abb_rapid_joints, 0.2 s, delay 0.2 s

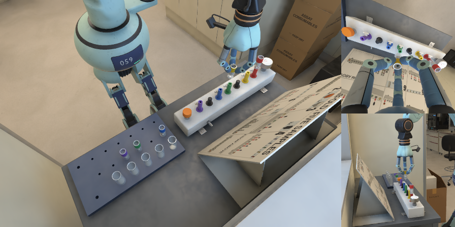R joints -21 26 97 -4 50 -57, 466 182 160, 0 -1 -100, 17 99 -1, 12, tips 0 -14 145, 11 6 146, -13 7 146. Torso joints 280. Base. Camera 746 -203 592, -48 27 -83, 56 83 -5
MoveAbsJ [-21.3,25.7,97.3,-4.1,50.2,-56.6], vmax, fine, tool0;
g_MoveTo 11.8;
Set_thumb [0.0,-14.2,145.3];
Set_index [10.6,6.1,145.6];
Set_middle [-13.3,7.4,146.1];
Set_torso [280.0];
Set_base [0.0,0.0,0.0];

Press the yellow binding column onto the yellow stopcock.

MoveAbsJ [-28.5,30.9,90.4,-4.6,52.1,-49.2], vmax, fine, tool0;
g_MoveTo 0.6;
Set_thumb [-1.0,-4.0,140.7];
Set_index [-4.3,1.7,138.2];
Set_middle [3.8,-2.8,135.6];
